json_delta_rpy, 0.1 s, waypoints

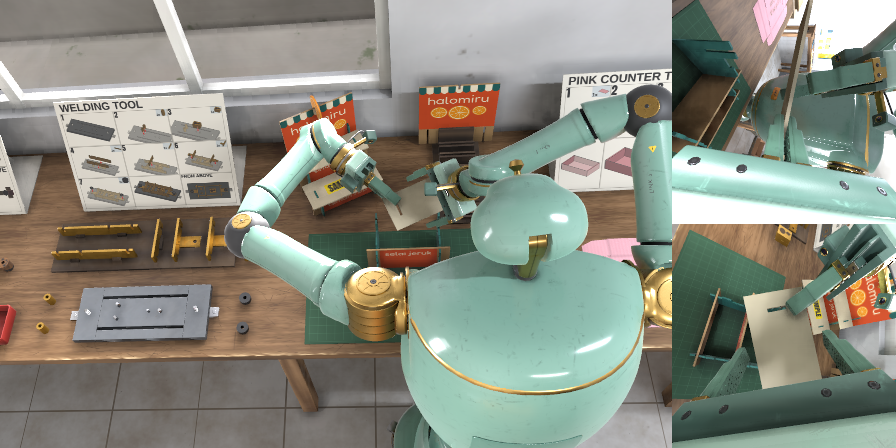R 376 142 238, 26 57 -78, 78 36 52, 97. L 384 204 235, -59 -75 -30, -31 -13 94, 4. Base. Camera -429 196 1507, 51 9 -86, 1 -100 -10

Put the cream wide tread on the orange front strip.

{"right": {"position": {"x": 4.1, "y": 10.8, "z": -12.9}, "rotation": {"roll": 0.3, "pitch": 0.0, "yaw": -0.5}}, "left": {"position": {"x": 0.7, "y": -0.9, "z": 0.6}, "grip": 0.00}, "base": {"forward": 0.1, "left": -0.5, "turn_left": 0.0}}
